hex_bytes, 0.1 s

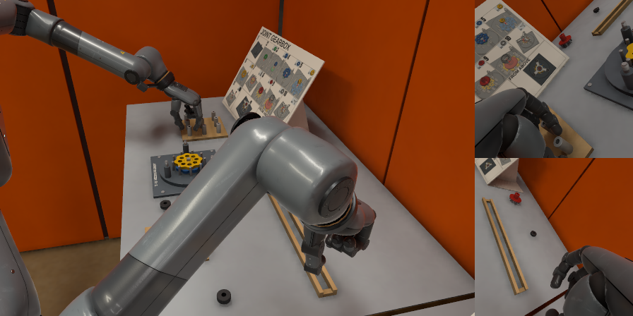R 127 397 388, 0 100 0, 68 0 73, 15, tips 17 24 108, 26 68 109, 6 44 75, -13 40 67. L -145 519 1046, 5 100 -1, -100 5 7, 15, tips 17 -23 124, 25 -66 125, 6 -43 75, -13 -40 67. Base. Camera 559, 0 52 85, 100 0 0

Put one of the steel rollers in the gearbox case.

800800800800800800D7E800800800800800800800800800800800800800800800800800800EF47F488E8318177128488007F382580080D81A800800800
